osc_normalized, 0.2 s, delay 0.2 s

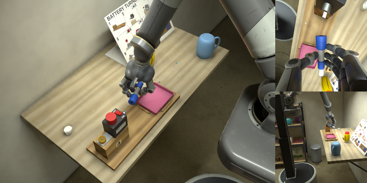R 560 -63 158, 14 3 -99, 98 16 14, 15, tips 0 -19 173, 30 22 177, 0 19 176, -30 22 177. Base. Camera 139 567 1056, 35 -53 -77, -85 -52 -3

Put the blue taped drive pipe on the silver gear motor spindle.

[-0.064, 0.049, -0.001, 0.010, -0.086, -0.168, 1.00, 0.000, 0.000, 0.000, 0.000, 0.000, 0.000, 0.000, 0.000, 0.000, 0.000, 0.000, 0.000, 0.000, 0.000, 0.000]
